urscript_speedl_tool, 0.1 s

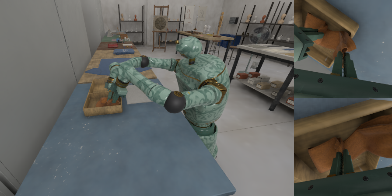R -251 477 774, -27 92 -29, 23 -23 -95, 4. L -190 419 681, -44 89 10, 41 31 -86, 5. Base. Camera 525, 0 51 86, 100 -1 0

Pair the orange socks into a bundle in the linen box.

speedl(in_tool([0.004, 0.024, 0.043, 0.01, 0.03, -0.06]), a=5) # right
rq_move(242) # right
speedl(in_tool([0.002, 0.007, 0.000, 0.04, 0.00, -0.03]), a=5) # left
rq_move(255) # left
set_base([0.000, 0.000, 0.00])
